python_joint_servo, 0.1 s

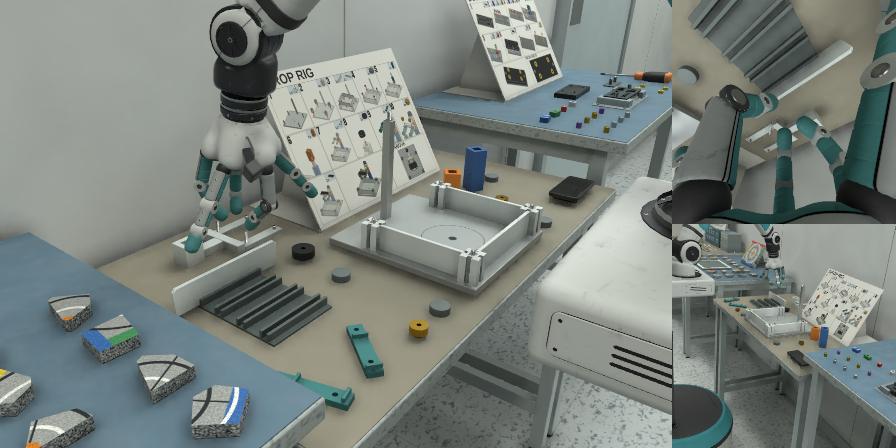R joints -14 28 104 -4 38 18, 616 125 131, 17 -1 -99, 99 -1 17, 31, tips 0 -24 146, 112 -36 130, 13 19 146, -13 19 147, -112 -36 130. Torso joints 625. Base. Camera 36 642 471, 56 -71 -42, -79 -62 0
arm.servo_j([-0.240, 0.497, 1.814, -0.077, 0.668, 0.312])
arm.gripper.move(0.031)
arm.move_thumb(0.000, -0.024, 0.146)
arm.move_index(0.112, -0.036, 0.130)
arm.move_middle(0.013, 0.019, 0.146)
arm.move_ring(-0.013, 0.019, 0.147)
arm.move_little(-0.112, -0.036, 0.130)
torso.move(0.625)
base.move(0.000, 0.000, 0.000)

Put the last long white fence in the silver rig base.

arm.servo_j([-0.249, 0.520, 1.776, -0.075, 0.678, 0.318])
arm.move_thumb(0.000, -0.023, 0.147)
arm.move_index(0.114, -0.037, 0.129)
arm.move_middle(0.013, 0.019, 0.147)
